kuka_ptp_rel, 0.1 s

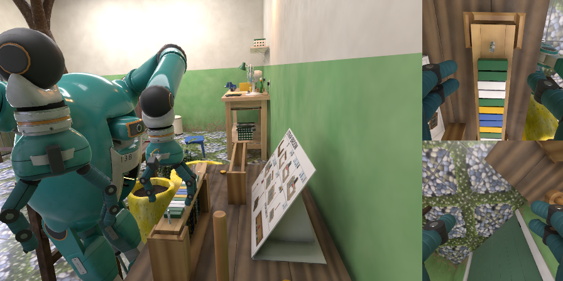R joints 79 122 -64 120 112 -83 -28, 310 -462 293, 0 0 -100, 68 74 0, 84, tips 0 -51 145, 12 50 147, -12 50 147. L joints 133 1 -101 68 -56 67 -95, 364 -218 209, 3 0 -100, -100 -2 -3, 78, tips 0 48 145, 12 -47 147, -12 -47 147. Torso joints 461. Base. Camera 589 -726 504, -21 94 -28, 98 20 -6

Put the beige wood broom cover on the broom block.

R: GRIP(84.1)
L: PTP_REL {A1 0.98, A2 2.57, A3 0.58, A4 2.99, A5 0.16, A6 0.25, A7 0.56}
L: GRIP(79.3)
